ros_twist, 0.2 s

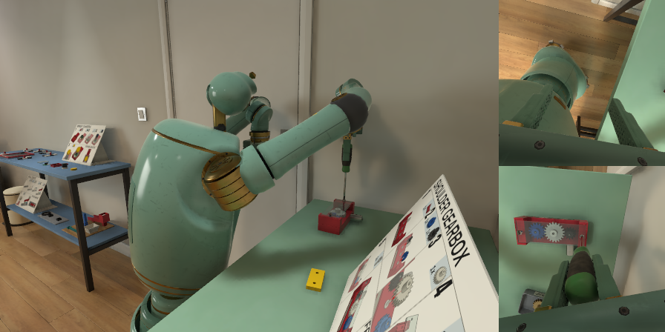R 583 -36 217, 0 1 -100, 55 83 1, 29. L 305 61 154, 0 0 -100, 63 -78 0, 75. Base. Camera -3 -829 399, 28 93 -22, 96 -30 -2

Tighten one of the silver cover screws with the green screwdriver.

right_twist: {linear: {x: 0.006, y: 0.004, z: 0.000}, angular: {x: 0.00, y: 0.00, z: -2.19}}
right_gripper: {position: 0.020}
left_twist: {linear: {x: 0.000, y: 0.000, z: 0.000}, angular: {x: 0.00, y: 0.00, z: 0.00}}
left_gripper: {position: 0.075}
cmd_vel: {linear: {x: 0.000, y: 0.000}, angular: {z: 0.00}}
